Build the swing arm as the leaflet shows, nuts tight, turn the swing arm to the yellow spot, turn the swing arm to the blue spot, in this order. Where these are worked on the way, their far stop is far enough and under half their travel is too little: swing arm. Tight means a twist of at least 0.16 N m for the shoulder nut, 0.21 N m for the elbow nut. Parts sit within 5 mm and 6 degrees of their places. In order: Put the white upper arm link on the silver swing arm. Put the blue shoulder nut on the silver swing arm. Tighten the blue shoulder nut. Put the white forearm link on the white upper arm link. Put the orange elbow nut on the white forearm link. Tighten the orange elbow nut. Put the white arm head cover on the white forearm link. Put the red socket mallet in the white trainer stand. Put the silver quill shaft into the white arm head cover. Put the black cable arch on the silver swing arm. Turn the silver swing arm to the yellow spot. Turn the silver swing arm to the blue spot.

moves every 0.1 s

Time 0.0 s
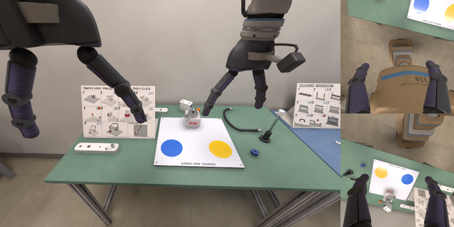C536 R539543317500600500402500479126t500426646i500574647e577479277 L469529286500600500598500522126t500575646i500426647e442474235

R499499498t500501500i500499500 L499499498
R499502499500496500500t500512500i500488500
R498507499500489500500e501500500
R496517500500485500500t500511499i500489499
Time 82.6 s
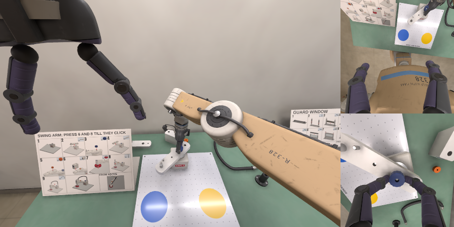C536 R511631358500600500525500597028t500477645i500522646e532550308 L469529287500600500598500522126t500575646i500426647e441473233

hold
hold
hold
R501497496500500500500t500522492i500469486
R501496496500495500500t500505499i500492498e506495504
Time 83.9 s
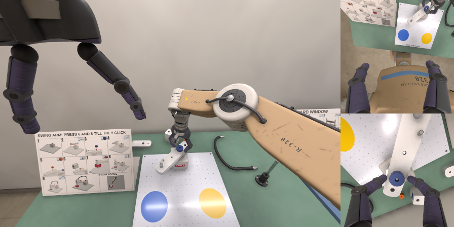C536 R511630357500600500413500550046t500468646i500531647e539541312 L469529288500600500598500522126t500575646i500426647e441473233

R501500498500470500500e498503499
R501499498500490500500
hold
hold
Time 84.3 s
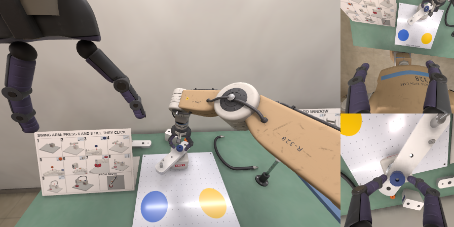C536 R512630357499600499403499525046t500469646i500531647e540540312 L469528287500600500598500522126t500575646i500426647e442473232

Rt500506500i500495500
R500499498500502500500
R500498498500503500500t500506500i500495500
R500498498t500506500i500495500
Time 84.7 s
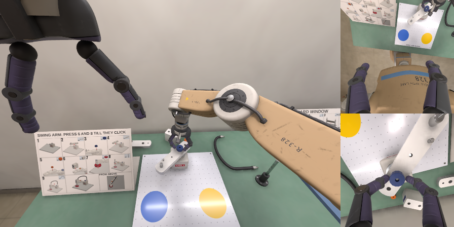C536 R512630357499600499404499527036t500474647i500526647e540541312 L469528288500600500598500522126t500575646i500426647e442473232

R500499498501502500500t500501500i500495500
R500499497501503500500i500495500
R500499497500506500500t500503499i500498500
R501499498500509500500t500516495i500482494
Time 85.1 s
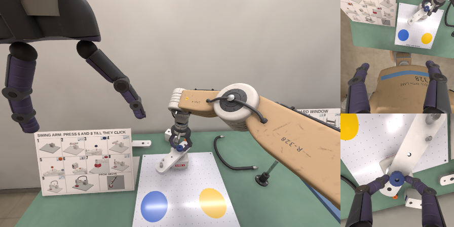C536 R511630357499600500406499534033t500475647i500524647e540541312 L469528288500600500598500522126t500575646i500426647e442473232

R501499497500510500500t500528489i500466484
R500498497500510500500t500524490i500470486
R500498497500510500500t500516494i500478492
R500498498500510500500t500517493i500476490
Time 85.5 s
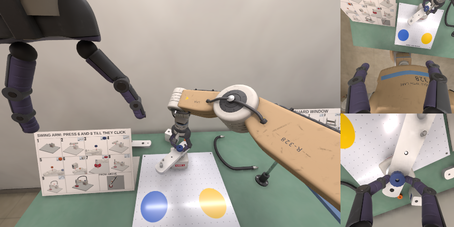C536 R511630357499600500412499547029t500477646i500523646e539542312 L469528287500600500598500522126t500575646i500426647e441473232

R500498498500510500500t500521492i500471488
R500497498500510500500t500524490i500467485
R500497498500508500500t500527488i500463481
R500498498500505500500t500530486i500460478
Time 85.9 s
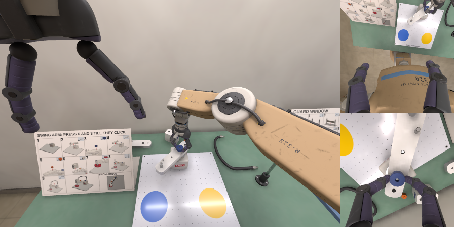C536 R511630357499600499418500557028t500478646i500522646e538543311 L469528287500600500598500522126t500575646i500426647e441473232

R500498498500498500500t500531485i500458476
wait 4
Rt500520492i500473488
Rt500503499i500495499
Rt500498500i500501500
Rt500496500i500504500
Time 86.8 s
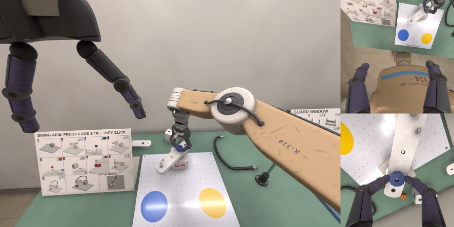C536 R511630358499600499416500555031t500475646i500523646e538543311 L469528288500600500598500522126t500575646i500426647e441473232

R501498497t500493500i500508500
Rt500487500i500515500
Ri500511500
Rt500494500
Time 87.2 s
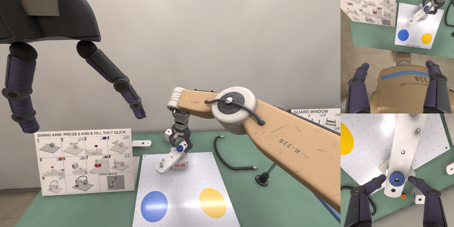C536 R511630357499600499416500555054t500464646i500535646e539543311 L469528287500600500598500522126t500575646i500426647e442473232

Ri500502500
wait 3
R501496497
R500488497
R501479497
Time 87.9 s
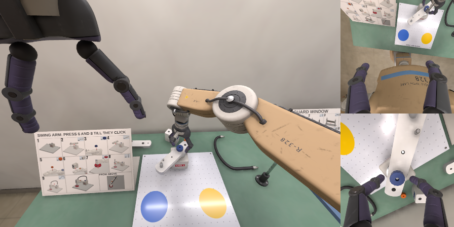C536 R511628357499600499417500555057t500463646i500537646e539541311 L469528287500600500598500522126t500575646i500426647e442473232

R503471497
R511469495
R527475490
R540483485
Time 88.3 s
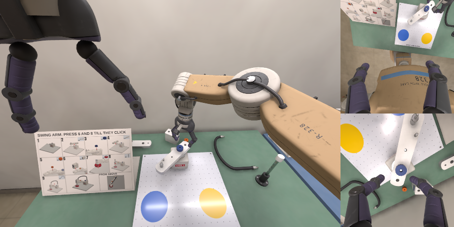C536 R515618357499600500416499555057t500463646i500537646e550531314 L469528287500600500598500522126t500575646i500426647e442473232

R544492483
R546499483e553492502
R549503483
R550503484
